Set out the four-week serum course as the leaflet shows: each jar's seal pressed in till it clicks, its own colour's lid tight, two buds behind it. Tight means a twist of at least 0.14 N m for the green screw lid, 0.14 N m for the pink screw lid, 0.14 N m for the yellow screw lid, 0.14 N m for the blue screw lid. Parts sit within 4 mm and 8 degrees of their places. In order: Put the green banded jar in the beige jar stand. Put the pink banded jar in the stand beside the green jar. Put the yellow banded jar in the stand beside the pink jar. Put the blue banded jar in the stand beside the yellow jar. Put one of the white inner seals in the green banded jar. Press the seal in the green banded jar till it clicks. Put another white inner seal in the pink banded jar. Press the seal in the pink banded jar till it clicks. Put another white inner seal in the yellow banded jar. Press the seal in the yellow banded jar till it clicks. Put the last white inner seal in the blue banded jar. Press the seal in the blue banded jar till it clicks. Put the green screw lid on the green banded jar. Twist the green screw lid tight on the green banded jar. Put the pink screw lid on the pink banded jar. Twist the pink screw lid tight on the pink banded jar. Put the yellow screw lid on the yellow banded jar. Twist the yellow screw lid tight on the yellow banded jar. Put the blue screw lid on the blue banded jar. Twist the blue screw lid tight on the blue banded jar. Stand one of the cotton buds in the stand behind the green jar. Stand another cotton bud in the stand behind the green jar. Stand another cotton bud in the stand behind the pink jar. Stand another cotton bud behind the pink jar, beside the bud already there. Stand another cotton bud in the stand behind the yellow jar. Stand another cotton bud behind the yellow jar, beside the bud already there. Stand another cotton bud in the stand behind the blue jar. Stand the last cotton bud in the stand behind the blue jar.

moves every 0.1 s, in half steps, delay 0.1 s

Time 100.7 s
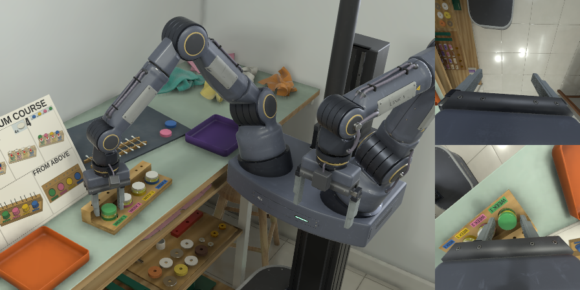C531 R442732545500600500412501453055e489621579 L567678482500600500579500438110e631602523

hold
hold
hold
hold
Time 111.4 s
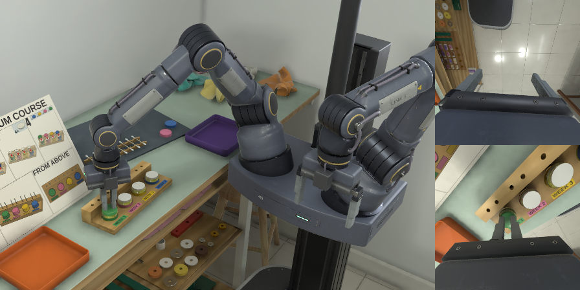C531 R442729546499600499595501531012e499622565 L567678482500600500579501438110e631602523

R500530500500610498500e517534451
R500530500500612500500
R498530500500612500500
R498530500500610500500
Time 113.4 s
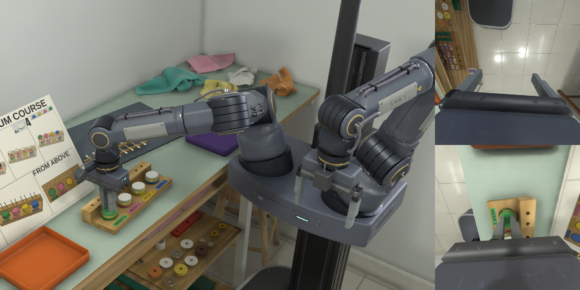C531 R442730545499600499422500562012e516650535 L567678482500600500579501438110e631602523

R504528504500506500500
hold
hold
R503504508
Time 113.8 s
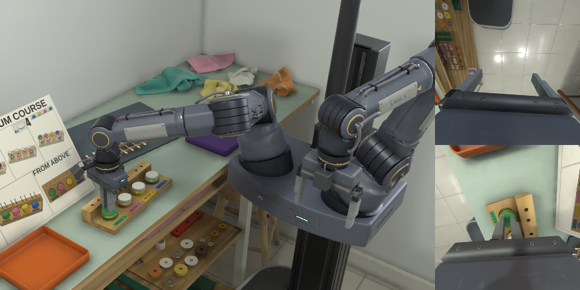C531 R442730545499600499425500566012e517650535 L567678482500600500579501438110e631602523

R505482516502500498540
R513474549502486498540
R521476579500472500540e501464516
R526486600498466500540e495462520
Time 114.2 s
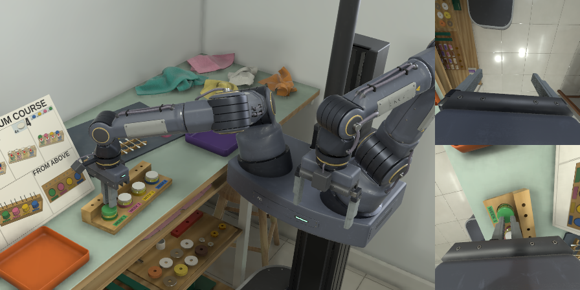C531 R443727549500600500422500562012e517647537 L567678482500600500579500438110e631602523

R525492606500462500540e488460525
R525496610502462500540e480460531
R527498610502462500531e474460536
R527504608500462500500e468462538
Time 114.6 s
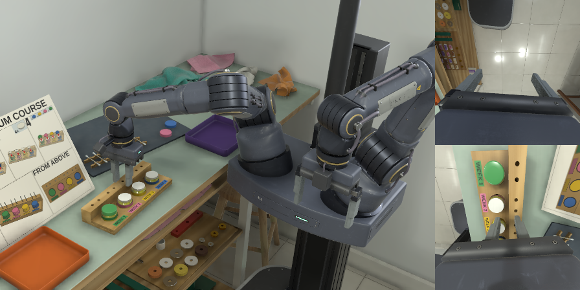C531 R449725571500600499408500539038e515638542 L567678482500600500579500438110e631602523

R525508608500462500500e459466543
R525504608502462500500e459464549
R525500604502462500500e460464556
R528500602500462500500e458466561
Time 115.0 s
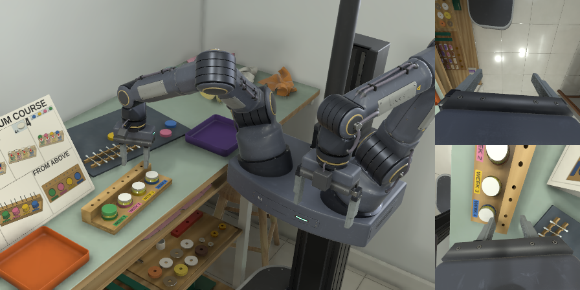C531 R455726595500600499401500511055e507629552 L567678482500600500579500438110e631602523

R527500606500462500500
R525498608502462500500
R525496610502462500500
R525496608502462500500
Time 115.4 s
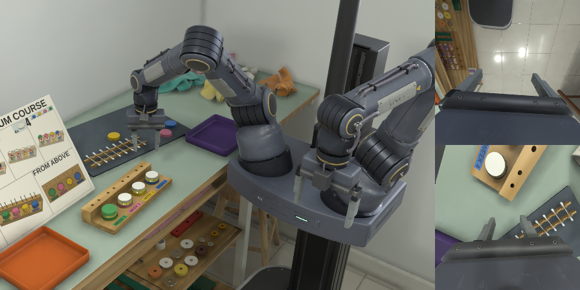C531 R461726620500600499402499480055e497619573 L567678482500600500579500438110e631602523

R525496608500460500500
R525498608500460500500e472482592
R525498608502462500500e476488591
R526502602502464500500e482490591
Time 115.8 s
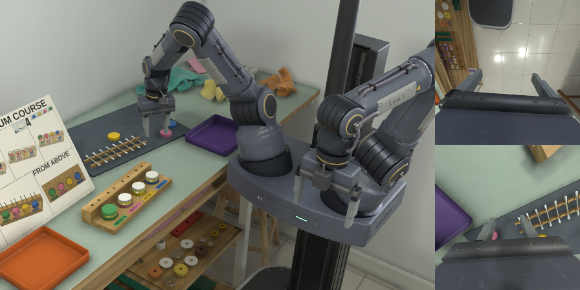C531 R467725644500600499412499452055e491614595 L567678482500600500579500438110e631602523

R526506594502466500500
R520522567502476500500
R510534537500488500500
R505532514
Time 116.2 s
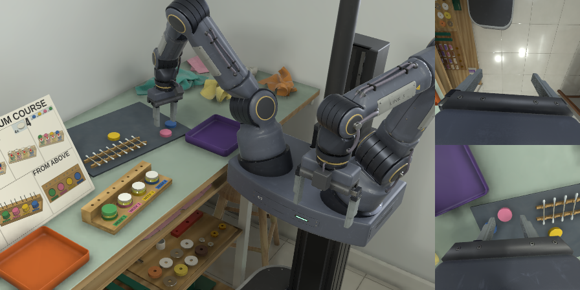C531 R471729661500600499424499435055e487615610 L567678482500600500579500438110e631602523

R502520504
R502508500
hold
hold
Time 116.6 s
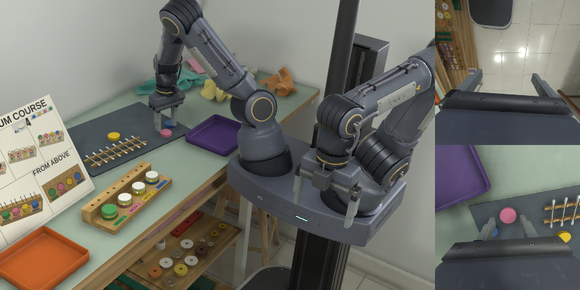C531 R471733662500600499425500434055e485617611 L567678482500600500579500438110e631602523

hold
hold
R502512500
R502524498
R502524498502500500500
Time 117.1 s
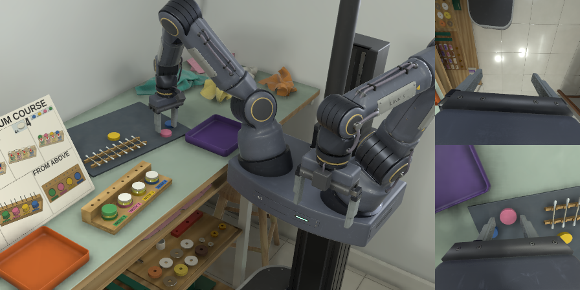C531 R471736662500600499425500434055e483618612 L567678482500600500579500438110e631602523

R502518498
R500514498500500500500
R500508500
hold
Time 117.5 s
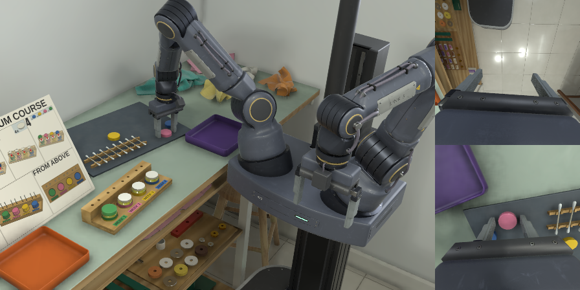C531 R471739661500600500425500434055e481620612 L567678482500600500579500438110e631602523

R502500500
R502500500500500500476
hold
hold
hold
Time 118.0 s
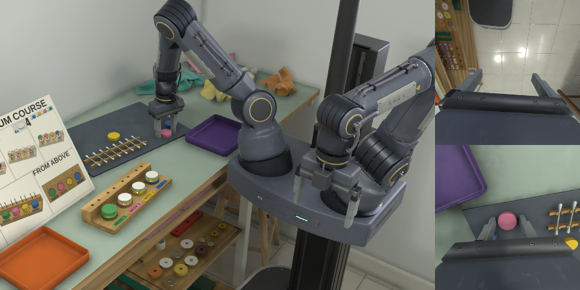C531 R471739661500600500425500434042e481620612 L567678482500600500579500438110e631602523

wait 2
R502498500
R502478500
R500456494500498500500
R496440470500490500500e548462465
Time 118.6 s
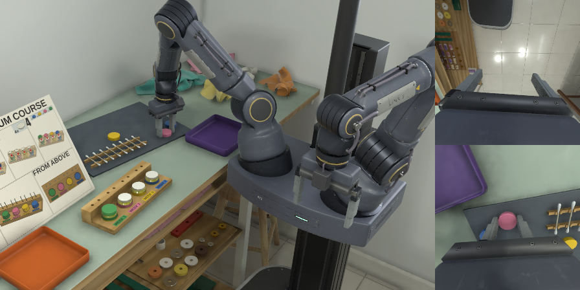C531 R471736661500600500425500434041e484617611 L566678482500600500579500438110e631602523

R490438443500484500500e559458450
R485456419500478500500e558466444
R486478401500472500500e550478439
R485486393500470500500e546486435
